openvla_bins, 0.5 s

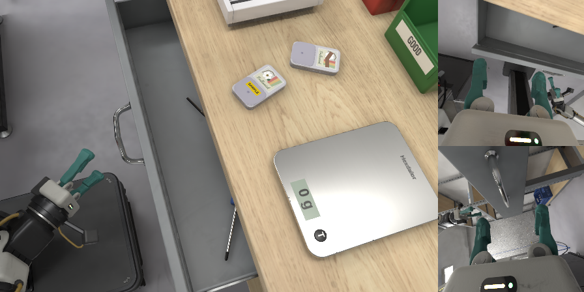R -238 40 643, 54 -70 47, -9 50 86, 72. L -164 -303 596, -4 41 91, 30 88 -38, 72. Camera 662, 4 -41 -91

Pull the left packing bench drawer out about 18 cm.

123 137 123 128 128 128 255 128 128 128 128 128 128 255
